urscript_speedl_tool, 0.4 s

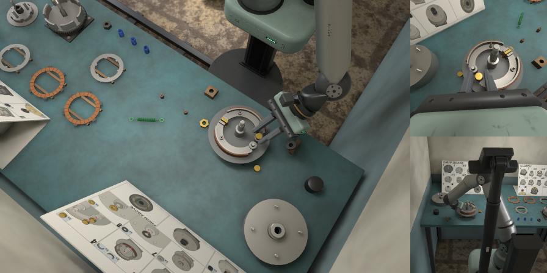R 147 778 280, -64 71 -29, -41 1 91, 25. Camera 863, 0 94 33, 100 0 0

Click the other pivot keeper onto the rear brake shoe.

speedl(in_tool([0.027, -0.024, -0.028, -0.14, 0.02, 0.13]), a=5)
rq_move(198)
